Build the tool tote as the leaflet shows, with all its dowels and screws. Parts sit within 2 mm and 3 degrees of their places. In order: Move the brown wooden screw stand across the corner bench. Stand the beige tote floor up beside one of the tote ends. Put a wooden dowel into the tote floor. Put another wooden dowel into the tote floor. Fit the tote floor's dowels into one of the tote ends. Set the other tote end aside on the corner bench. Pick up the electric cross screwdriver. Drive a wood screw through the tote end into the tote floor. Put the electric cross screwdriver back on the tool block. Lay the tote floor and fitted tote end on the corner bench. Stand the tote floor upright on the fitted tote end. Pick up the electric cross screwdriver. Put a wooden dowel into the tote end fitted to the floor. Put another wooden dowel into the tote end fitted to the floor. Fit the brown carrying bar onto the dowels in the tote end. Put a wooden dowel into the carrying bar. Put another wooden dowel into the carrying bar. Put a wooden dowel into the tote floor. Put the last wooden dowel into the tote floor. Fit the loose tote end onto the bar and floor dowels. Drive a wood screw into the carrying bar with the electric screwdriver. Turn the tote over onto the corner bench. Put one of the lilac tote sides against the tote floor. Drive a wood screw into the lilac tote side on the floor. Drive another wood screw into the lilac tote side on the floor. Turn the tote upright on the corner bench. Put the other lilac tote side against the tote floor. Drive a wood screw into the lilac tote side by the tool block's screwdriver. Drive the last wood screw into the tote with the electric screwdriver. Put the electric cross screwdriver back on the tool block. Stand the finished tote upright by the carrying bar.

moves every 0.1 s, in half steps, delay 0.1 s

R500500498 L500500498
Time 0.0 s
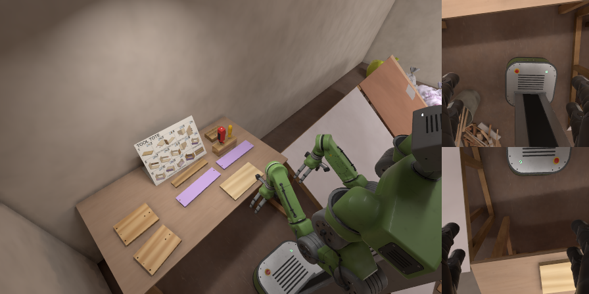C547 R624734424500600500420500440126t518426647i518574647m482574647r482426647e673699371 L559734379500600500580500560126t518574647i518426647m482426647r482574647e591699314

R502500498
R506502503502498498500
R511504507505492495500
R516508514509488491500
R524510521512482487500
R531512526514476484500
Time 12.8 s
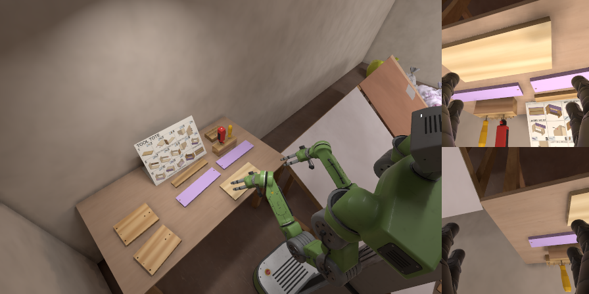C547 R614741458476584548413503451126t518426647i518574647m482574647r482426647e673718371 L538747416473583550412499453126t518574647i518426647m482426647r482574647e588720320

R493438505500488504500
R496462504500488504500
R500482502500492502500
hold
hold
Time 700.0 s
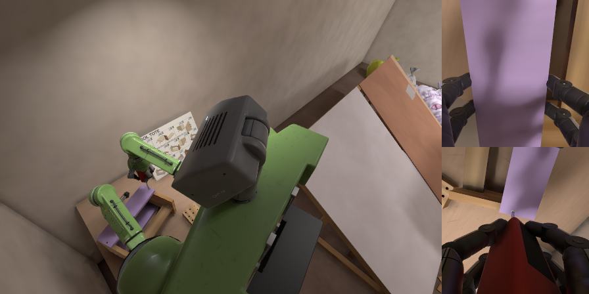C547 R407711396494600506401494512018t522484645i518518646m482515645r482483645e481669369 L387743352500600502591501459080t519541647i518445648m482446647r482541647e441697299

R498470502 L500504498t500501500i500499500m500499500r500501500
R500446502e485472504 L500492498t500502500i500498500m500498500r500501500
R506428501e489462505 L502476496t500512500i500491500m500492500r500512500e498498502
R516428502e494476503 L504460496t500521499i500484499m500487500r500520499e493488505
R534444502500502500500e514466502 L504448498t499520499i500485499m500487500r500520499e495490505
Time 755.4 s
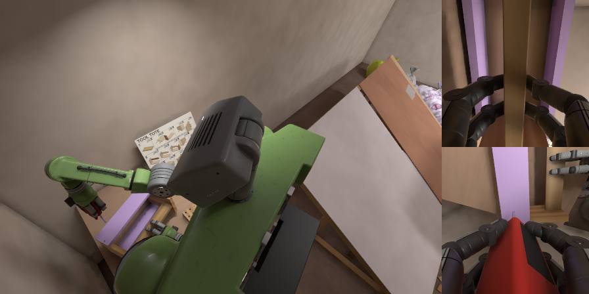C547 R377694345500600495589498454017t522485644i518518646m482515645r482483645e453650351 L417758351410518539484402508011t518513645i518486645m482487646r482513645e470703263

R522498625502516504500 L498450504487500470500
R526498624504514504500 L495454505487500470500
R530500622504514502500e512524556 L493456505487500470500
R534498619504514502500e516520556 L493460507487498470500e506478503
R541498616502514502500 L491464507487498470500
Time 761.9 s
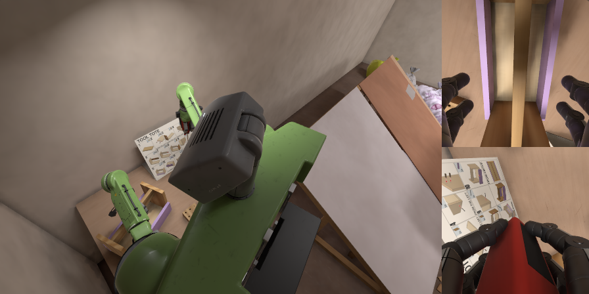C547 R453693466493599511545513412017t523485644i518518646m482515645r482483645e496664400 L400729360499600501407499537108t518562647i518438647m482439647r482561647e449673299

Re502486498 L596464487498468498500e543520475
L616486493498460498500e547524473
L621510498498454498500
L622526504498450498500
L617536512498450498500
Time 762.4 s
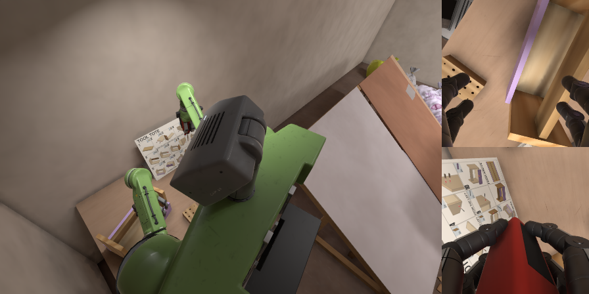C547 R453693466493599511545513412017t523485644i518518646m482515645r482483645e496662399 L426724359498600500400498505108t518562647i518438647m482439647r482561647e460677291

L615546515500448498500
L611554519500448498500
L606562521500448498500
L598570526500450498500
L591580529502452498500
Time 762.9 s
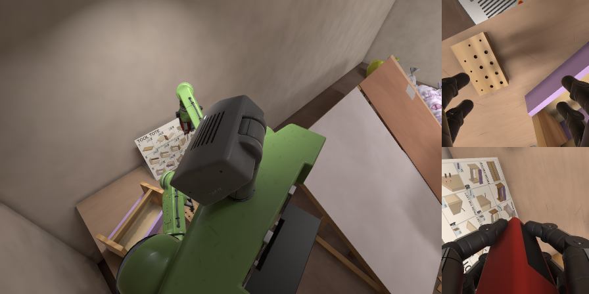C547 R453693466493599511545513412017t523485644i518518646m482515645r482483645e496662400 L454737364498600499408498460108t518562647i518438647m482439647r482561647e468678288

L577586531502456498500
L561586533502460498500
L543574529502470498500
L526554519502480498500
L513530510
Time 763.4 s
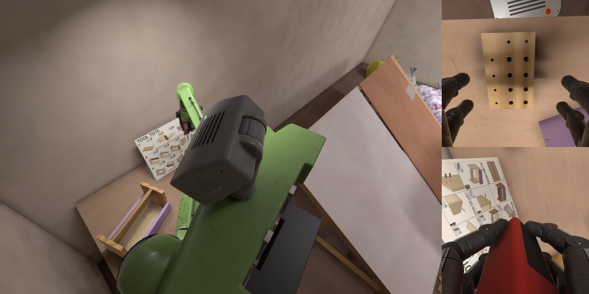C547 R453693466493599511545513412017t523485644i518518646m482515645r482483645e496662399 L470758373499600498426498432108t518562647i518438647m482439647r482561647e471684296

L506512503504496498500
hold
Le500534498
L500498496500500500500
hold
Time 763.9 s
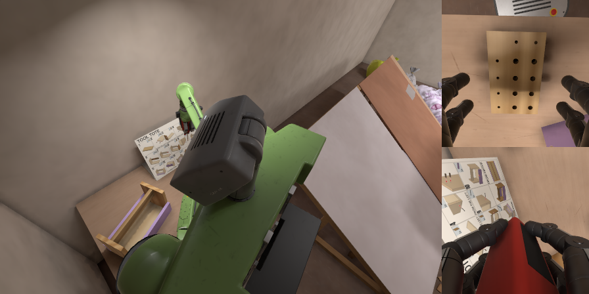C547 R453693466493599511545513412017t523485644i518518646m482515645r482483645e496662399 L471760374500600500429500430108t518562647i518438647m482439647r482561647e471686297

hold
L500512498
L502528498
L502550498
L500564496
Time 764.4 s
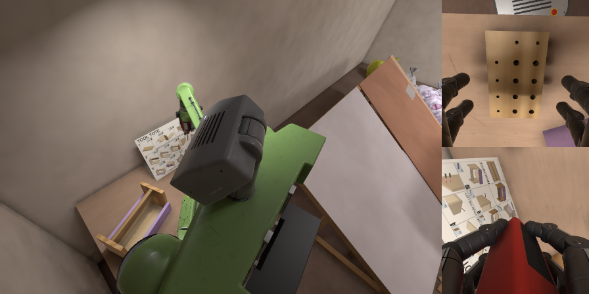C547 R453693466493599511545513412017t523485644i518518646m482515645r482483645e496662399 L471764374500600499429499430108t518562647i518438647m482439647r482561647e471687298

L500568496
L500560496
L500544496
L500528496
L500512498
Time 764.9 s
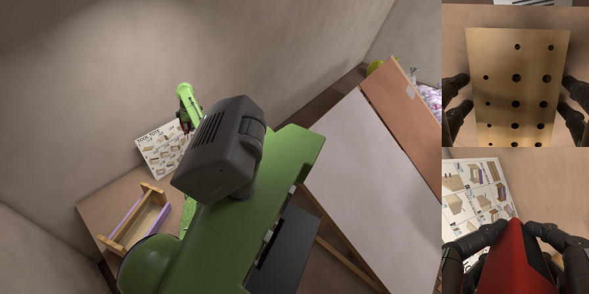C547 R453693466493599511545513412017t523485644i518518646m482515645r482483645e496662399 L471779374500600499429499430108t518562647i518438647m482439647r482561647e471692301

hold
Le499518492
hold
Le499514494
hold
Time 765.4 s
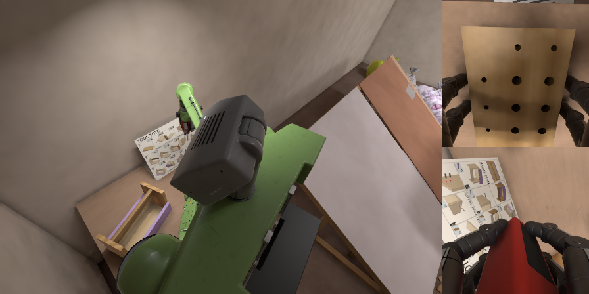C547 R453693466493599511545513412017t523485644i518518646m482515645r482483645e496662399 L471780374500600499429500430108t518562647i518438647m482439647r482561647e471694301

hold
Lt500496500i500503500m500502500r500498500
Lt500490500i500508500m500508500r500492500
Lt500488500i500512500m500511500r500489500
Lt500491500i500512500m500511500r500489500
Lt500495500i500512500m500511500r500489500
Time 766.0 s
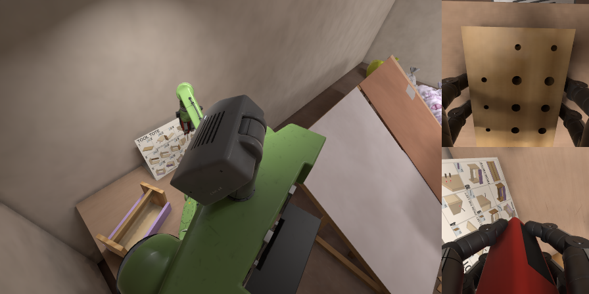C547 R453693466493599511545513412017t523485644i518518646m482515645r482483645e496662399 L471780374500600499429500430097t518555647i518443647m482443647r482557647e471694300

Lt500507500i500501500m500500499r500499500
Lt500495501i500517500m500516500r500484500
Lt500481500i500533496m500533496r500467496
Lt500470498i500546491m500546491r500453491
Li500544490r500453490
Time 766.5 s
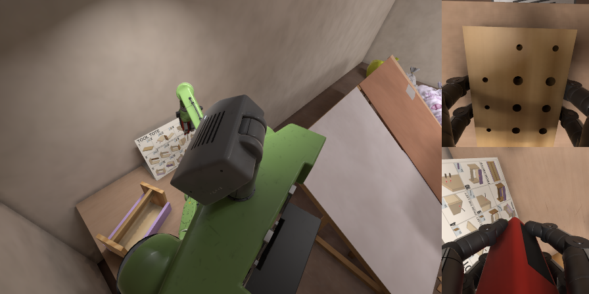C547 R453693466493599511545513412017t523485644i518518646m482515645r482483645e496662399 L471780374500600499429500430084t518552647i518452647m482452647r482551647e471694300

hold
hold
Li500544490
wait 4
L499498494
Rt495531481r501548464
hold
hold
L500486498
L500472498
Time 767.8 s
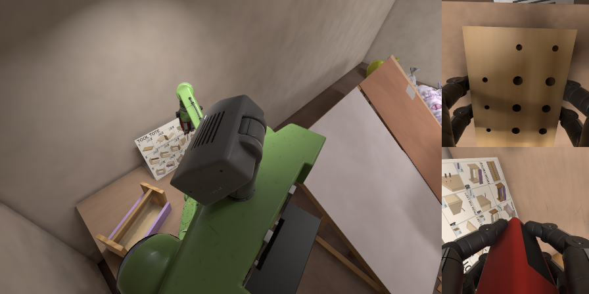C547 R453693466493599511545513412017t522485644i518518646m482515645r482483645e496662399 L471781373500600499429500430084t518551647i518452647m482452647r482551646e471694300

L500448500
L500430496
L498416498500502500500
L494412499500504500500
L483408504500510500500
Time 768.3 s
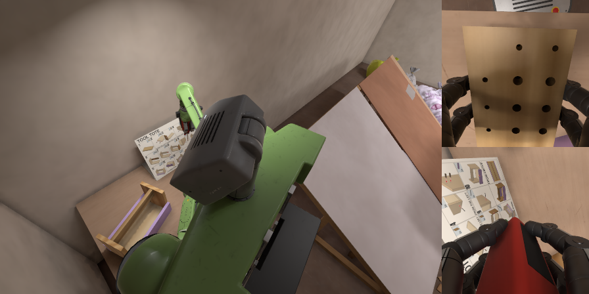C547 R453693466493599511545513412017t522485644i518518646m482515645r482483645e496662399 L471767373500600500428500430084t518551647i518452647m482452647r482551646e471691297

L471406507500518500500e493476507
L457404509500524500500e488474513
L446404510500528502500e486472518
L442402511500532502500
L443402509500532500500
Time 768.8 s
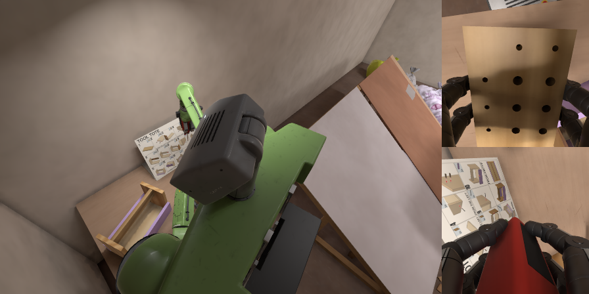C547 R453693466493599511545513412017t522485644i518518646m482515645r482483645e496662399 L462744375500600500418500443084t518551647i518452647m482452647r482551646e469684298

L440404511500532500500
L438408511500534502500
L432418514500538502500
L426432515500542500500
L422456513500542500500
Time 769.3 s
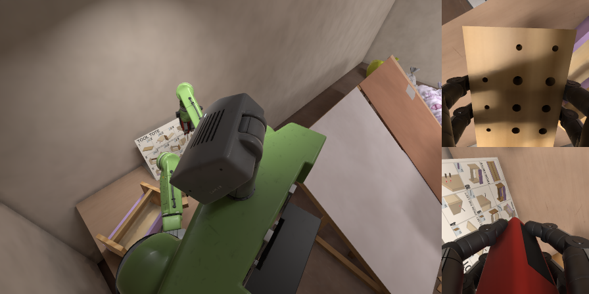C547 R453693466493599511545513412017t522485644i518518646m482515645r482483645e496662399 L446721379500600501404500471084t518551647i518452647m482452647r482551646e463675304

L426476511500540502500
L445492508500530502500
L465500504502520502500
L486502500502510502500
hold
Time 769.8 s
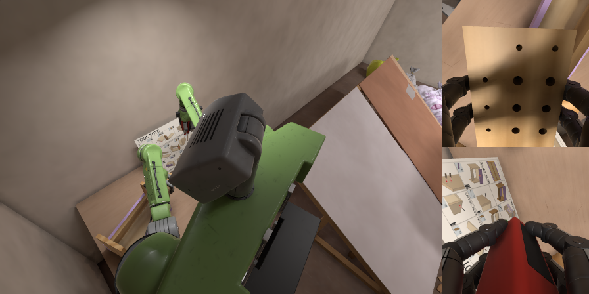C547 R453693466493599511545513412017t522485644i518518646m482515645r482483645e496662399 L430717383500600500400500501084t518551647i518452647m482452647r482551646e456672311

hold
hold
L500496496
hold
B500498498
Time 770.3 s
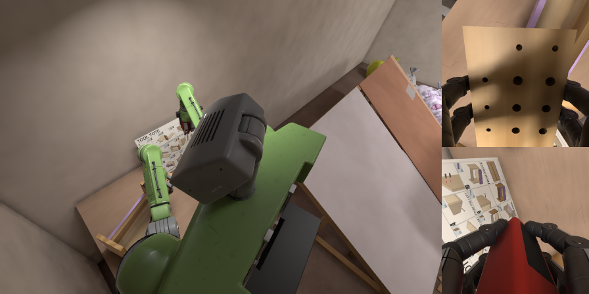C547 R453693466493599511545513412017t522485644i518518646m482515645r482483645e496662399 L430717383499600501400499502084t518551647i518452647m482452647r482551646e456673312

B499491492
B498481483
B496470473
B495461464
B494454458
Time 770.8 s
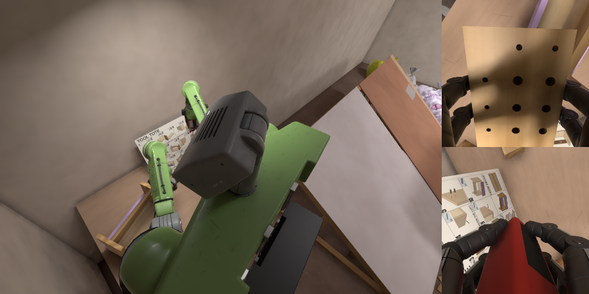C547 R463692472494599512541514410017t522485644i518518646m482515645r482483645e505662405 L436717390500600501400500507084t518551647i518452647m482452647r482551646e461673319

B493449453
R504496498500500502500 B492445450
B492444448
B492445449
B492447451
